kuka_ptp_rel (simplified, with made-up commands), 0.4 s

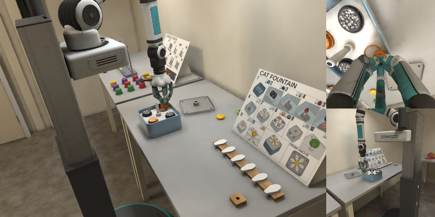R joints -23 55 124 -1 1 21, 386 140 111, 0 0 -100, 100 6 0, 8, tips 0 -12 147, 12 -4 148, 7 10 148, -7 10 147, -11 -4 148. Torso joints 930. Base. Camera -122 -983 686, 36 82 -45, 87 -46 -14

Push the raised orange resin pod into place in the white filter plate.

PTP_REL {A1 0.32, A2 1.71, A3 -0.77, A4 0.20, A5 -0.93, A6 -0.52}
GRIP(4.7)
